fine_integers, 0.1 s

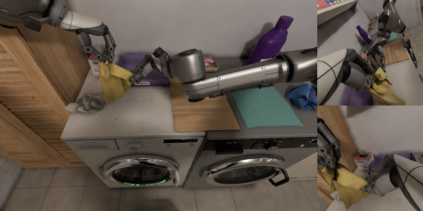R 588 95 196, -7 78 -62, 100 10 0, 0, tips 17 42 135, 26 53 135, 6 54 137, -11 51 132. L 572 176 283, 5 -9 -99, -42 90 -10, 0, tips 19 -51 131, 25 -64 136, 6 -60 134, -11 -57 131. Base. Head 0 49. Camera 133 1 557, 66 0 -75, 0 -100 0
58780,9494,19635,-15856,-17511,-7724,0,1699,4182,13539,2629,5289,13531,646,5363,13655,-1129,5126,13174,57191,17614,28259,-6772,30382,-1561,0,1897,-5119,13055,2518,-6383,13561,608,-6031,13427,-1116,-5727,13149,0,0,0,2,8514

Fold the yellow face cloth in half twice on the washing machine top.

57741,8301,20853,-16109,-17963,-7340,0,2068,7471,12087,2068,3628,12743,586,4320,13104,-1130,5185,13176,56466,17543,28171,-7312,30250,-1559,0,1997,-6721,12257,2230,-4670,12858,576,-5519,13211,-1117,-5720,13150,13,-13,-3,5,8518
